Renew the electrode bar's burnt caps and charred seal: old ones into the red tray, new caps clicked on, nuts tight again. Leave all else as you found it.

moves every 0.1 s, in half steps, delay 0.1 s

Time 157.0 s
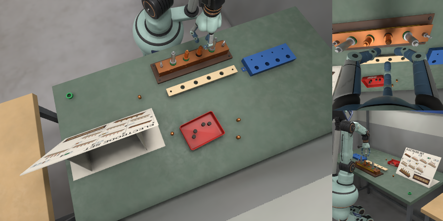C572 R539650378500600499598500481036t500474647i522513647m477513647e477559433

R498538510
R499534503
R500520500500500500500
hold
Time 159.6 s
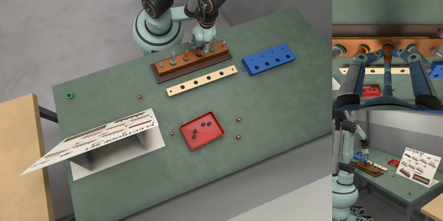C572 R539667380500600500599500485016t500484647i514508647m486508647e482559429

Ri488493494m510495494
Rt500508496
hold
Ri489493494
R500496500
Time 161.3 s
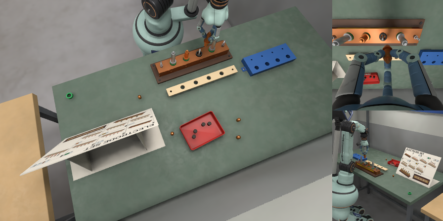C572 R548644378500600500599500484014t500485646i513507647m487508646e483559427

R602514473
R604516474
R603514475
R604514474
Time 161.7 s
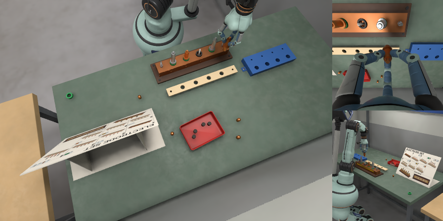C572 R568647373499600500599501484014t500485646i513507647m487508646e496561417

R604514472
R604516472
R603516475
R599518476
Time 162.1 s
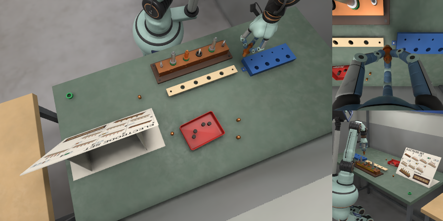C572 R594650367499600500599501484014t500485646i513507647m487508646e521571405

R581528480
R558540483
R533544490
R511542495
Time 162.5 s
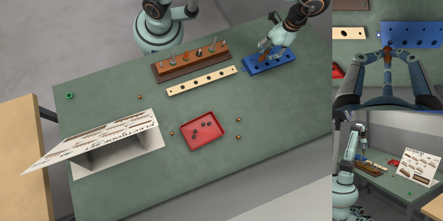C572 R610658364499600500599501484014t500485646i513507647m487508646e534580401

R501536497t500512494i485490491m513492493
R500530500
R500516500
R498504501
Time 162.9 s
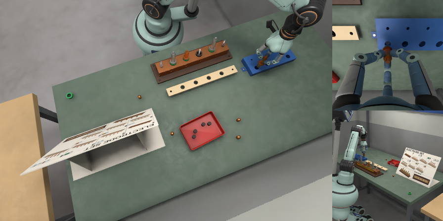C572 R611665363500600500599500484014t500485646i513507647m487507646e535581400

hold
R500498500
hold
hold
R500500500504500500500
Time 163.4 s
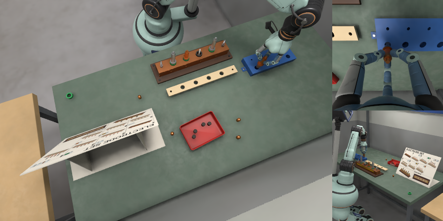C572 R611665363500600500599500484014t500485646i513507647m487507646e534581400

R502502499509500500500
R502504499
R500506500
R500516500
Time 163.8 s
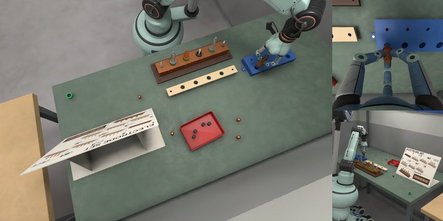C572 R611666363500600504599501484014t500485646i513507647m487507646e535582399

R500524500
R500528500
R500526500
R500520500
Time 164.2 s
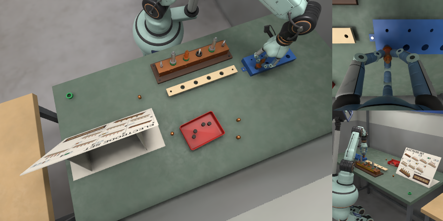C572 R611671363500600504599501484014t500485646i513507647m487507646e536583398

R500510500
hold
hold
R500500500t501512494m512493493
Rt501501500i494496498m503498499
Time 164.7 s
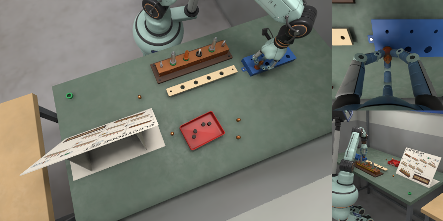C572 R611674363500600504599501484014t500485646i513507647m487507646e537584398

Rt500478506i517509505m482511505
Rt500449505i535521506m458524506
Rt500442500i554532499m452528502
Rt500461496
Rt500480494i526515493m477514493
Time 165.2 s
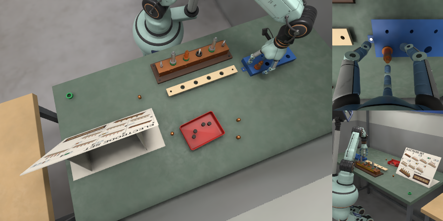C572 R611674363500600504599501484113t500431651i554531652m446531652e537584398

Rt500491496
Rt500495498
hold
hold
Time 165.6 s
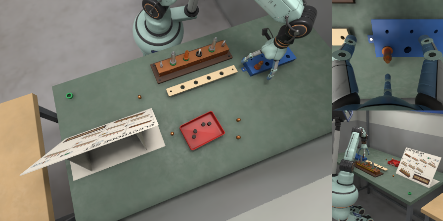C572 R611674363500600504599501484142t500418647i571541647m430541647e537584398

R497484499t500506500i495497500m505497500
R494466501t500513500i489494500m510493500
R486454504t500512500m510494500
R479452507t500509500i491495500m509494500
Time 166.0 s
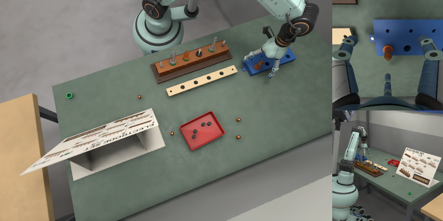C572 R610669363500600504599500484129t500427647i563536647m437536647e534581399

R469458509t500506500i490495500m510494500
R460466509t500505500i490494500m510494500
R452476510t500506500i490495500m510495500
R449482513t500507500i490494500m510494500
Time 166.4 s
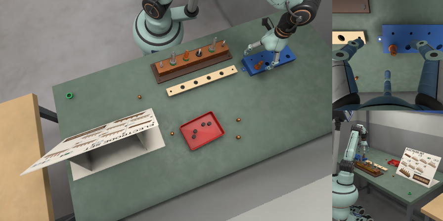C572 R603661365500600504599500484106t500436647i551530647m449529647e526575402

R447486514498500501500t500508500i490494500m510494500
R447490512t500508500i490494499m510494498
R448490512t500508500i490494494m510494493
R449490513t500509500i490494490m510494489
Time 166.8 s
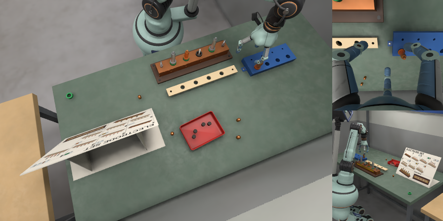C572 R591658368501600503599500484080t500445647i539523646m461522646e516569406

R447490514t500509500i489494488m511494489
R445490513t500511494i496498494m504498494
R447490512498500501500t500512490i497498495m503498496
R448490512t500512487i498499498m502499498
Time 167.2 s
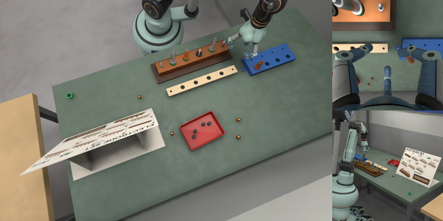C572 R579655370501600502599500484055t500459644i528517635m472516634e506564411

R447488514t500509494
R447488514t500503502i495497498m505497498
R447490512t500498502i499499500m501500500
R447490512t500501496m499500500
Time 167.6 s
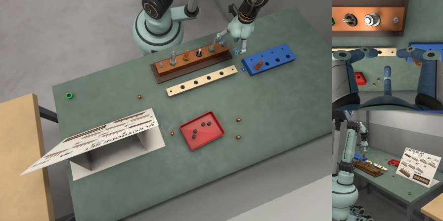C572 R569653373501600502599499485044t500468636i526515633m475515632e498562416

R445490513499500503500t500501497i499500500m499500500
R447490514t500503498i496498498m504498498
R449490513498500501500t500500499i500500499m501500500
R448490512t500501498i502501500m498501501
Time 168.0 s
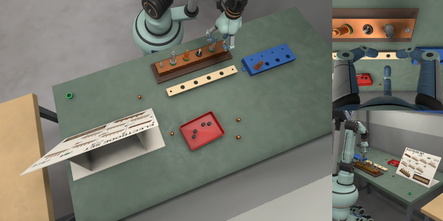C572 R557651376500600501599500485042t500469634i524514632m476514632e489560422

R447494512i503502501
R447502512i502501501m498501501
R453518512
R463532510
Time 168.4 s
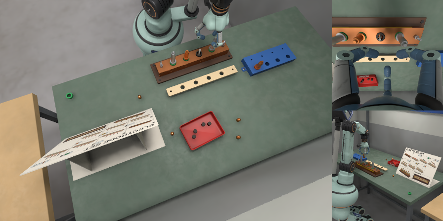C572 R545650378501600500599499485043t500470632i525515632m474515633e480559430

R475542507
R486548504
R494544501498500501500
R497536499
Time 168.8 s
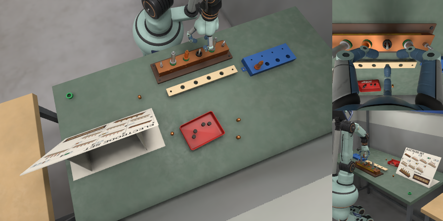C572 R539660380500600500599500485044t500470632i526515632m474515633e480559431

R500520500
hold
hold
hold
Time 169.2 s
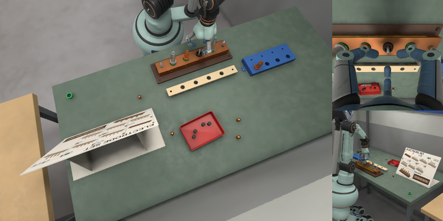C572 R539664380500600500599500485044t500470632i526515632m474515633e481559430

R500512500
R500526500
R500534500
R500536500
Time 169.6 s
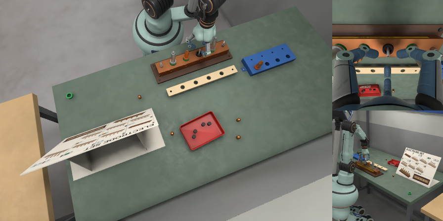C572 R539669380500600500599500485044t500470632i526515632m474515633e483559428

R499536498
R499536498
R500532500
R500528500
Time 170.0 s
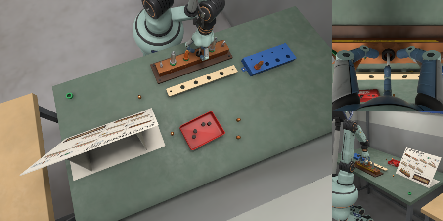C572 R539676379500600500599500485044t500470632i526515632m474515633e486559425

R500516500
hold
Rt500506501i496498501m504498501
hold
hold
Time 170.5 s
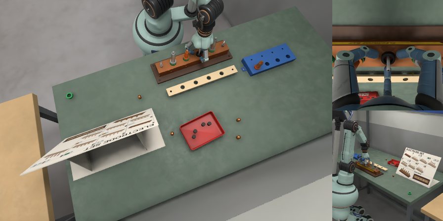C572 R539678379500600500599500485039t500473632i524514632m476514632e488560424

Rt500503500i496498500m504498500
Ri496498500m504498500
Rt500502500i496498500m504498500
Rt500503501i501500501m501499501
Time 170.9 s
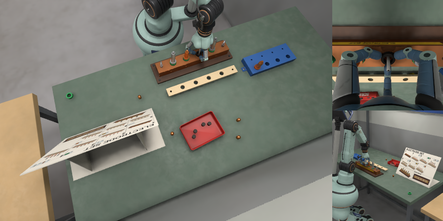C572 R539678379500600500599500485030t500477632i520512632m480511632e488560424

Rt500498500i500499500
Rt500500499i496498498m504498498
Rt500503498i492496496m507496496
Rt500506497i490495495m509495495
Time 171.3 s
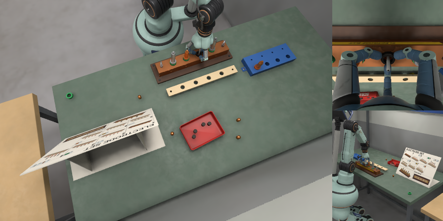C572 R539678379500600500599500485029t500477632i520511632m481511632e488560423

Rm508496496
Rt500504498
hold
hold
R500488500
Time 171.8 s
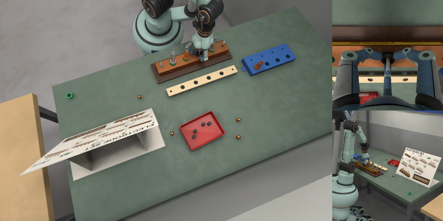C572 R539678379500600500599500485027t500479631i519511631m482510631e488560423

R500472500
R500460500
R500456500
R500456500
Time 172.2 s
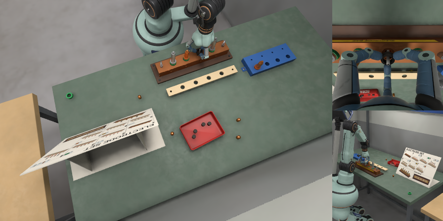C572 R539672379500600500599500485027t500478631i519511631m482510631e484559427

R501456497
R500454485500502500500
R499456468500506500500
R501474443502512499500
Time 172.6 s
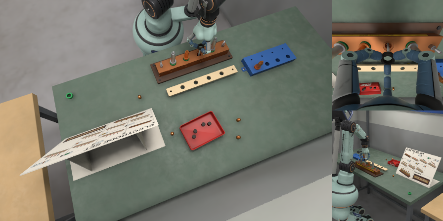C572 R539661377500600499599500483027t500478631i519511631m482510631e482559430

R502494419500518500500
R499506402501520502500
R499508398500520500500
R498510396498522501500
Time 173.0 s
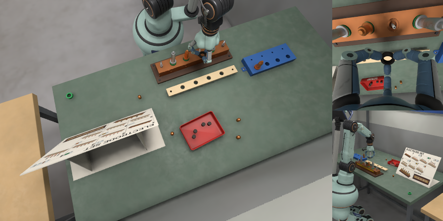C572 R539660359500600501596500470027t500478631i519511631m482510631e492561419

R499510393498522501500
R499510393498522501500
R500510395498522501500
R498510396497520499500
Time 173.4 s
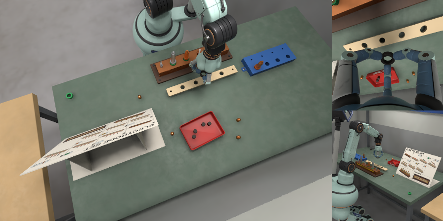C572 R539662338500600501590501457027t500478631i519511631m482510631e498565407

R498510392496522500500
R499510393496522502500
R499510393498522501500
R498512392497522499500
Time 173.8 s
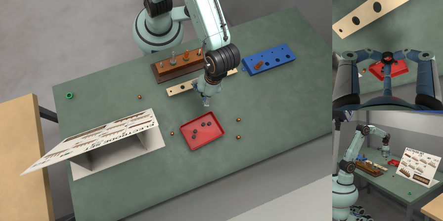C572 R539664315500600501582501443027t500478631i519511631m482510631e504573390

R499512393497522499500
R501514403498520501500
R500520410498518501500
R501536436497512499500
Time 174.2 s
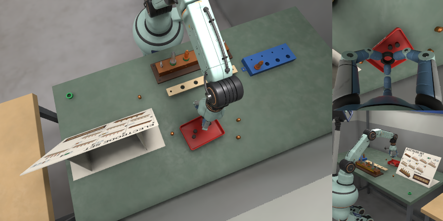C572 R539666293500600501572501430027t500478631i519511631m482510631e508589373

R500550465497506499500
R500548485
R500538496
R500520500
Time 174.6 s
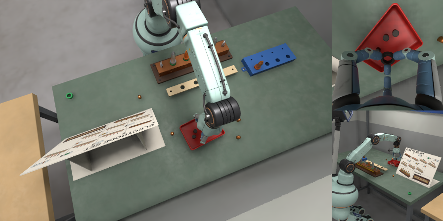C572 R539676283500600500567500426027t500478631i519511631m482510631e510599364

hold
hold
R500512500
R500526500
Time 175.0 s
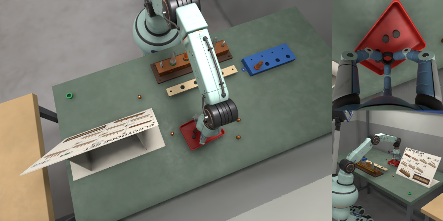C572 R539678283500600500567500426027t500478631i519511631m482510631e510599364

R500532500
R500532500
R500530500
R500526500t500503499i494496497m506497497
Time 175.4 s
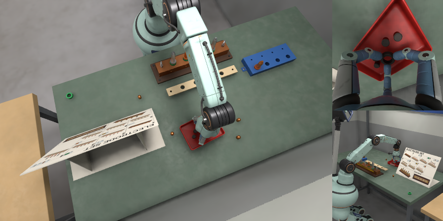C572 R539685283500600500567500426027t500478631i519511631m482510631e511601363

R500516500t500501499i498499499m502499499
Rt500499500i501501500m499501500
Rt500497500i502502500m497502500
hold
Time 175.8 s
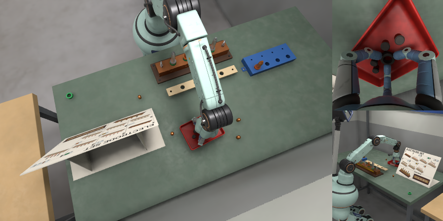C572 R539688283500600500567500426030t500477632i521512632m481511632e511602363

Ri501501500
Rt500499500m498501500
Rm498501501
Rt500499501i501501501
Rm499501501
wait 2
R500480500
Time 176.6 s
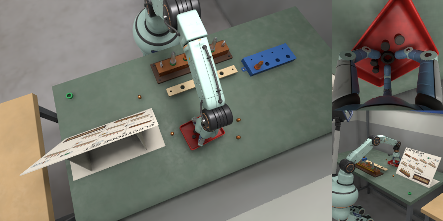C572 R539688283500600500567500426036t500474633i522513633m477513633e511602363

R500460500
R500438500
R498422501
R493408503
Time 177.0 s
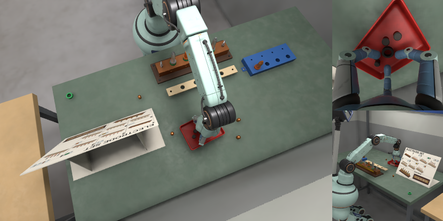C572 R539677283500600500567500426036t500474633i522513633m477513633e510598365

R486396504
R478390505
R471396508
R459400511
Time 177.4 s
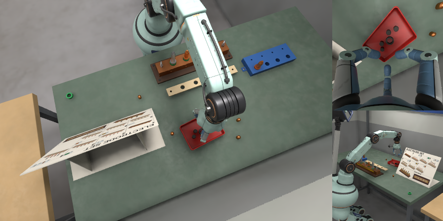C572 R535655284500600499567499426036t500474633i522513633m477513633e507594368

R447406514t500496500i504502500m497502500
R436414519501496502500
R426424521501490502500i503501500
R419436524502486499500
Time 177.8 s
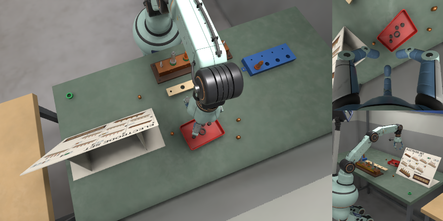C572 R522634288500600499569500428043t500470633i525515633m475514633e501587372

R409446527502484499500
R402458530501484502500
R400470531501484502500
R397480530500484500500
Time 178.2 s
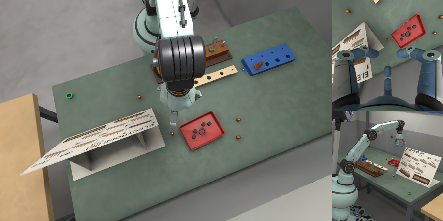C572 R502623293500600500577500436044t500470633i526515633m474515633e492580379

R394488531500486500500
R395494530499488503500
R394500531499488503500
R394504531501486502500
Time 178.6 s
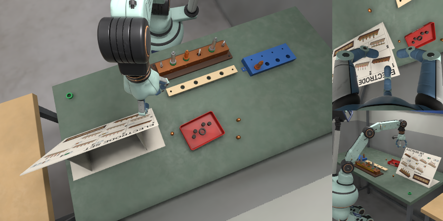C572 R478621300501600499584499445044t500470633i526515633m474515633e485574386

R395504530501486502500
R395504529501488502500
R397502530501488502500
R394504531501488502500
